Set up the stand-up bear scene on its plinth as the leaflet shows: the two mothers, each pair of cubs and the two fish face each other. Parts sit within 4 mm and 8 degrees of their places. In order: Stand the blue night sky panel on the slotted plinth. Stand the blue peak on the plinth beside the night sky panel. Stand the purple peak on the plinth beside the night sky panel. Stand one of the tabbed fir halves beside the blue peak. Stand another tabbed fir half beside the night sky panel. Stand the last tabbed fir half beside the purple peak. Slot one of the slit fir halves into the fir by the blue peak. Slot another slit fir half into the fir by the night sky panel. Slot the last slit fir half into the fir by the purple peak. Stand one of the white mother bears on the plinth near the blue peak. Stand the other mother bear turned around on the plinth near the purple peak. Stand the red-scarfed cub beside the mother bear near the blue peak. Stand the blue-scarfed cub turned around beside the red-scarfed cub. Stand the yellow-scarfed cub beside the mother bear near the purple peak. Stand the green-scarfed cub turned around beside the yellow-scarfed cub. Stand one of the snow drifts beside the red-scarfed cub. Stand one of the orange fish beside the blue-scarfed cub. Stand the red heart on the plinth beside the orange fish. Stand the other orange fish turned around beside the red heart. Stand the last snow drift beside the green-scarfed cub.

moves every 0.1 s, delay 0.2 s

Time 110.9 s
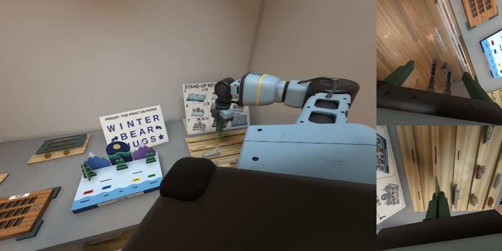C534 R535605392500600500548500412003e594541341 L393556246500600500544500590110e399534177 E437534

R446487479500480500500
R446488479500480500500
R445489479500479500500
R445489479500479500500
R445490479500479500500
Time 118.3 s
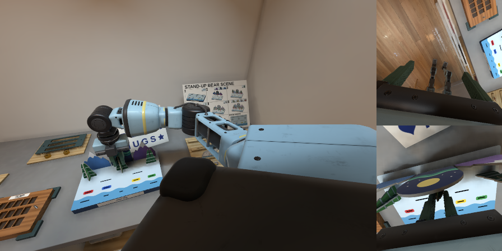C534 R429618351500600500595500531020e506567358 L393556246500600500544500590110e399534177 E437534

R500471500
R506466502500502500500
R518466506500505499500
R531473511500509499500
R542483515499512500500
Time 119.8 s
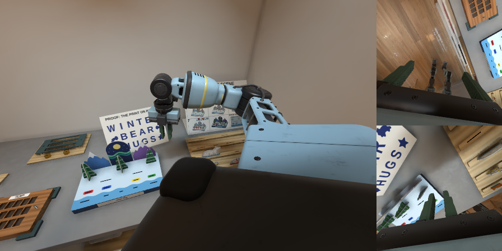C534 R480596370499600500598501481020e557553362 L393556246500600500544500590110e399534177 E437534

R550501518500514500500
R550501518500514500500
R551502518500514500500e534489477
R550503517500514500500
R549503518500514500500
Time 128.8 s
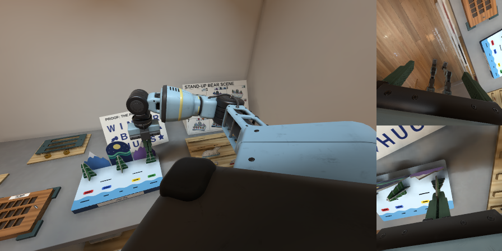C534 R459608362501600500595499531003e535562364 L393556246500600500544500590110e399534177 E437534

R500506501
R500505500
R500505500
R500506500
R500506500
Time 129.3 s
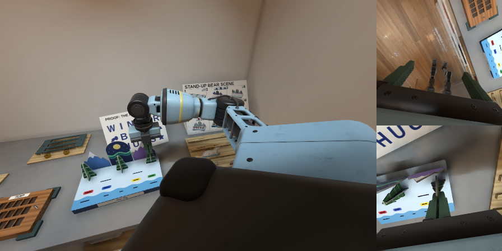C534 R459611362501600500595499531003e536563364 L393556246500600500544500590110e399534177 E437534

R500506500
R500506500
R500506500e501498500
R500506500
R499505501
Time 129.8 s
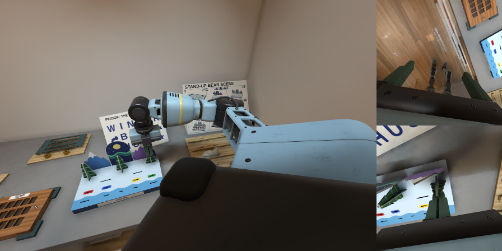C534 R459614361501600500595499531003e536564364 L393556246500600500544500590110e399534177 E437534

R500506501
R500506501
R500506500
R500506500
R500504500
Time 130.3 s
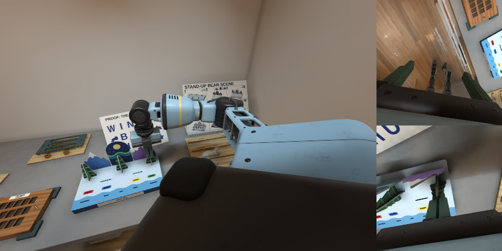C534 R459618362501600500595499531003e536564364 L393557246500600500544500590110e399535177 E437534

hold
hold
R500500501
hold
hold
hold
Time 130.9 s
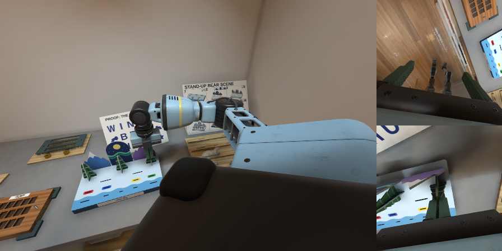C534 R459618362501600500595499531003e536564364 L393557246500600500544500590110e399535177 E437534

R500501500500500500517
hold
hold
hold
R500498500
R500493500
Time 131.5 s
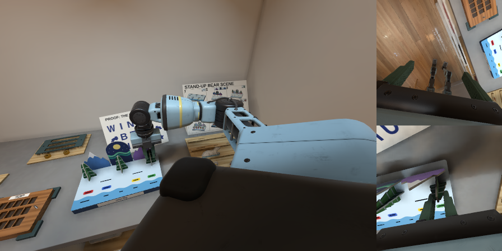C534 R459619362501600500595499531020e536564364 L393556246500600500544500590110e399535177 E437534

R499486500
R500477500
R502471501500498500500
R508471504500492500500
R515476508500483500500
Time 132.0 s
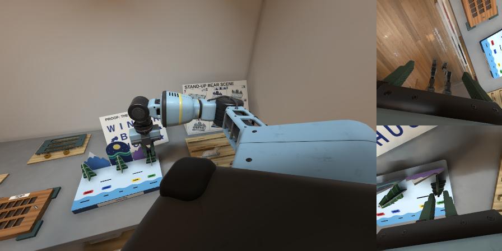C534 R459613362500600500595499531020e535563364 L393556246500600500544500590110e399535177 E437534

R524489513500474500500
R530500517500467500500
R535506520500464500500
R536508521500465501500
R536508521500468501500
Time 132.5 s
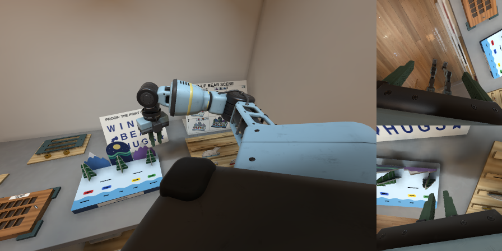C534 R469603367500600500577500564020e545558364 L393557246500600500544500590110e399535177 E437534

R535507520501472500500
R531505517501480500500
R526504514500487500500
R519503511500492500500
R513501508
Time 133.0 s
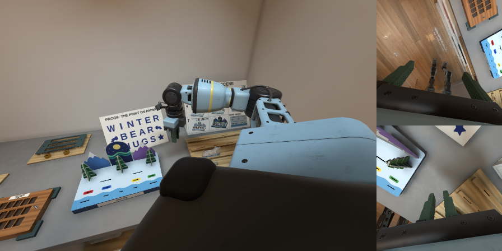C534 R487607378500600501532500595020e563552360 L393556246500600500544500590110e399535177 E437534

R506500504500499499500
hold
hold
R500500500
hold
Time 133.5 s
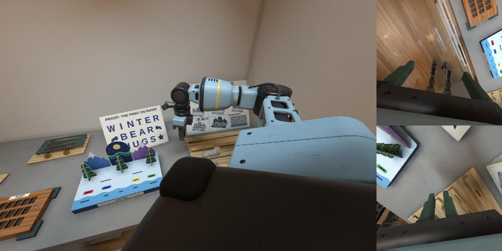C534 R494608382500600500524500597020e567550359 L393556246500600500544500590110e399535177 E437534

B502505495
B504512487
B507520479
B510526473
B512530469
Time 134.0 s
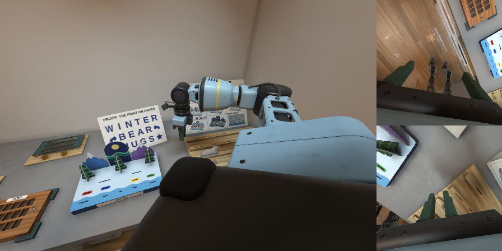C534 R493608382500600500524500597020e567550360 L393556246500600500544500590110e400534176 E437534

B512531468
B511529469
B510526472
B508521477
B505514485
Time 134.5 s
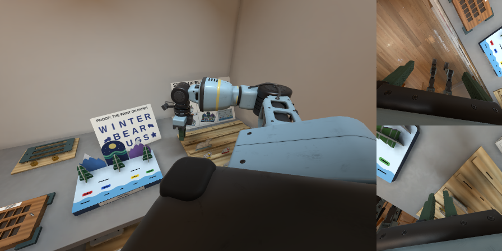C534 R494608382500600500524499597020e567550361 L393557246500600500544500590110e401535177 E437534

B502506493
hold
hold
hold
hold
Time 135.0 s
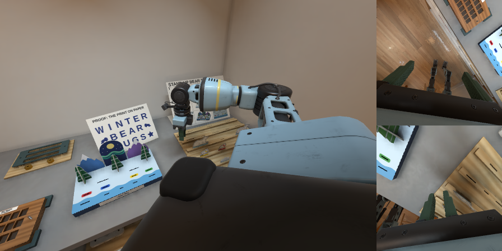C534 R494608382500600500524499597020e568550359 L393557246500600500544500590110e399535177 E437534

hold
hold
hold
R506501503500498500500
R513502507500496500500
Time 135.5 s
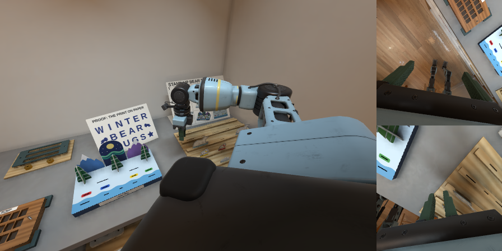C534 R494608382500600500524500597020e567550359 L393556246500600500544500590110e399535177 E437534

R521501511500490501500
R527501514500483501500
R532501516500475500500
R533501518500470500500
R530503516500470500500
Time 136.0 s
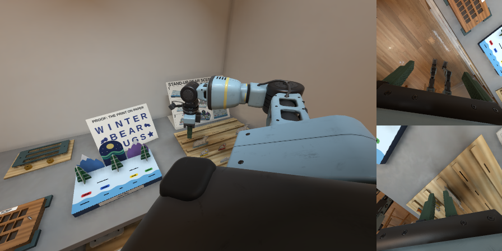C534 R502608386500600500509500600020e573547356 L393556246500600500544500590110e399535177 E437534

R524506513501473500500
R515509508501482500500
R508510504500491500500
R502507502
hold
